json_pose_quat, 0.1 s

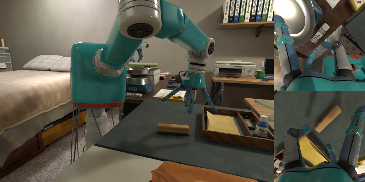R 287 -453 896, -11 6 -99, 48 88 0, 61, tips 0 -37 123, 95 0 110, 0 37 123, -92 0 112. L 336 248 1026, 0 0 -100, 73 -69 0, 18, tips 0 16 123, 94 0 110, 0 -16 123, -93 0 111. Base. Camera -96 -948 1095, 33 91 -23, 94 -34 0
{"right": {"position": [0.287, -0.453, 0.896], "rotation": [0.060, -0.247, -0.967, -0.016], "gripper": 0.061, "thumb": [0.000, -0.037, 0.123], "index": [0.095, 0.000, 0.110], "middle": [0.000, 0.037, 0.123], "ring": [-0.092, 0.000, 0.112]}, "left": {"position": [0.336, 0.248, 1.026], "rotation": [0.001, 0.919, 0.395, 0.001], "gripper": 0.018, "thumb": [0.000, 0.016, 0.123], "index": [0.094, 0.000, 0.110], "middle": [0.000, -0.016, 0.123], "ring": [-0.093, 0.000, 0.111]}, "base": [0.000, 0.000, 0.000]}

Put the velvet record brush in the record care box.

{"right": {"position": [0.266, -0.441, 0.884], "rotation": [0.065, -0.250, -0.966, -0.017], "gripper": 0.062, "thumb": [0.000, -0.038, 0.123], "index": [0.097, 0.000, 0.109], "middle": [0.000, 0.038, 0.123], "ring": [-0.096, 0.000, 0.108]}, "left": {"gripper": 0.019, "index": [0.097, 0.000, 0.108], "ring": [-0.096, 0.000, 0.108]}, "base": [0.000, 0.000, 0.001]}
